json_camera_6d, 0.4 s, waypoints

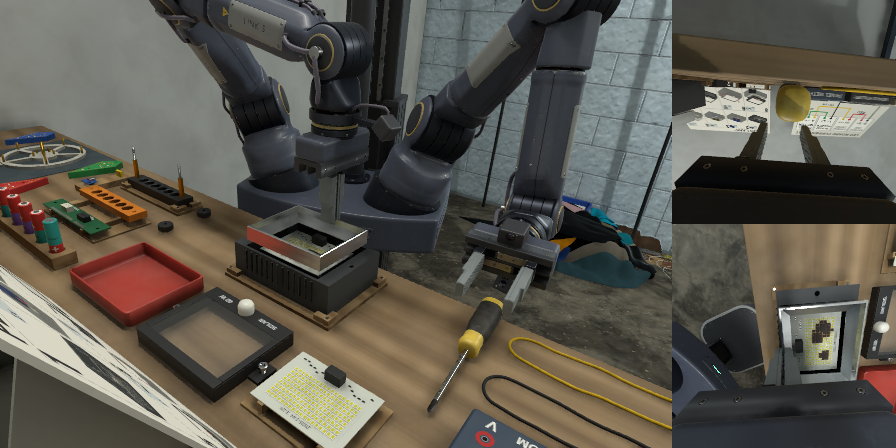R -8 -16 660, -5 90 43, -60 32 -73, 2. L 179 82 535, -56 43 -71, 83 27 -49, 46. Base. Camera 1163, 5 -90 -43
{"right": {"position": [-0.008, -0.016, 0.660], "rotation": [0.796, 0.297, -0.528, -0.603, 0.321, -0.730], "gripper": 0.002}, "left": {"position": [0.179, 0.082, 0.535], "rotation": [0.019, 0.860, 0.511, 0.826, 0.274, -0.492], "gripper": 0.046}, "base": [0.000, 0.000, 0.000]}

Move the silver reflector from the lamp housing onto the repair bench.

{"right": {"position": [-0.007, -0.025, 0.656], "rotation": [0.796, 0.298, -0.527, -0.603, 0.321, -0.730], "gripper": 0.000}, "left": {"position": [0.179, 0.082, 0.535], "rotation": [0.016, 0.858, 0.514, 0.824, 0.280, -0.493], "gripper": 0.046}, "base": [0.000, 0.000, 0.000]}
